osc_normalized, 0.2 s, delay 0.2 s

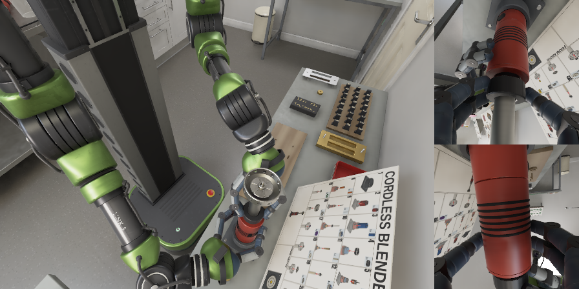R 475 -81 899, 4 99 -14, -100 4 0, 53, tips 0 -35 145, 12 35 146, -12 35 146. L 473 -72 954, 29 -56 -77, 89 46 -1, 40, tips 0 29 145, 12 -29 146, -12 -28 147. Base. Camera 521 -265 1434, -38 47 -79, 78 63 0

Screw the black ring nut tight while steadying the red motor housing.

[0.005, -0.001, -0.001, -0.006, -0.010, 0.163, 0.39, 0.000, 0.000, 0.000, 0.000, 0.000, 0.000, 0.000, 0.000, 0.000, 0.006, -0.004, 0.000, 0.000, -0.002, -0.326, 0.59, 0.000, 0.000, 0.000, 0.000, 0.000, 0.000, 0.000, 0.000, 0.000, 0.000, 0.000, 0.000]
